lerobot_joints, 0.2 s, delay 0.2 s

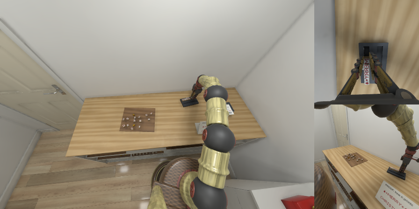R joints -1 61 19 47 3 50 -122, 833 24 899, 6 4 -100, -85 -52 -7, 19. Torso joints 355. Base. Camera 51 210 1833, 53 14 -84, 26 -96 0
{"j1.pos": -1.0, "j2.pos": 60.5, "j3.pos": 19.2, "j4.pos": 46.9, "j5.pos": 2.6, "j6.pos": 49.5, "j7.pos": -122.3, "grip.pos": 15, "t1.pos": 355.0, "forward.pos": 0.0, "left.pos": 0.0, "turn_left.pos": 0.0}

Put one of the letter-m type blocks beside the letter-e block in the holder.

{"j1.pos": -0.8, "j2.pos": 60.0, "j3.pos": 19.9, "j4.pos": 47.6, "j5.pos": 3.4, "j6.pos": 48.1, "j7.pos": -124.5, "grip.pos": 10, "t1.pos": 355.0, "forward.pos": 0.0, "left.pos": 0.2, "turn_left.pos": 0.0}
